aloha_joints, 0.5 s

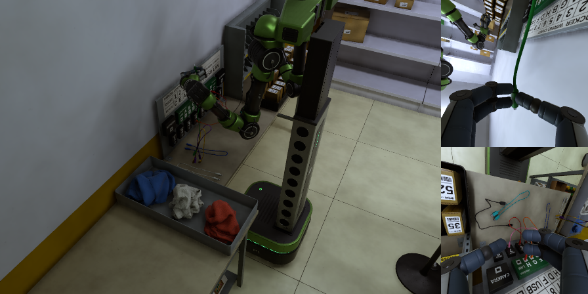R joints 39 -17 142 -1 -108 -137, 300 -321 314, 10 46 -88, -24 87 43, 22, tips 0 -20 129, 12 19 131, -12 19 131. L joints 50 4 139 79 -93 -121, 406 260 594, 29 -95 -5, 94 30 -19, 2, tips 0 10 126, 12 -10 130, -12 -9 131. Torso joints 760. Base. Camera -433 1564 1490, 35 -66 -67, -88 -48 1
[0.873, 0.068, 2.421, 1.379, -1.628, -2.110, 0.02, 0.000, 0.010, 0.126, 0.012, -0.010, 0.130, -0.012, -0.009, 0.131, 0.675, -0.290, 2.485, -0.012, -1.878, -2.399, 0.18, 0.000, -0.020, 0.129, 0.012, 0.019, 0.131, -0.012, 0.019, 0.131, 0.760, 0.000, 0.000, 0.000]

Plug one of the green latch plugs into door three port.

[0.862, 0.313, 2.435, 1.505, -1.688, -2.077, 0.00, 0.000, 0.002, 0.122, 0.012, -0.002, 0.126, -0.012, 0.001, 0.125, 0.676, -0.291, 2.487, -0.012, -1.878, -2.400, 0.18, 0.000, -0.020, 0.129, 0.012, 0.019, 0.131, -0.012, 0.019, 0.130, 0.760, 0.000, 0.000, 0.000]
